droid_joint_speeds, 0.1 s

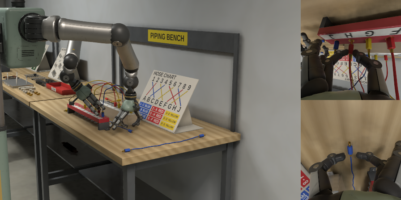R joints 89 38 -125 92 -55 -1 -37, 508 -265 28, -3 0 -100, -100 1 3, 24, tips 0 -22 129, 23 102 129, 0 20 131, -23 101 131. L joints 88 -6 -125 116 -68 -58 106, 425 -68 100, 62 -23 -75, 31 95 -4, 6, tips 0 12 144, 23 -78 145, 0 -12 146, -23 -77 145. Torso joints 876. Base. Camera -490 -2064 608, 52 83 -21, 85 -53 0

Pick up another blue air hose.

[-0.24, -0.02, 0.13, -0.19, 0.02, -0.08, -0.14, 0.82, 0.000, 0.000, 0.000, 0.000, 0.000, 0.000, 0.000, -0.016, -0.002, 0.000, 0.000, 0.000, -0.06, -0.01, -0.08, -0.08, 0.15, -0.05, -0.12, 1.00, 0.000, 0.000, 0.000, 0.000, 0.000, 0.000, 0.000, 0.000, 0.000, 0.000, 0.000, 0.000, 0.002, 0.000, 0.000, 0.00]
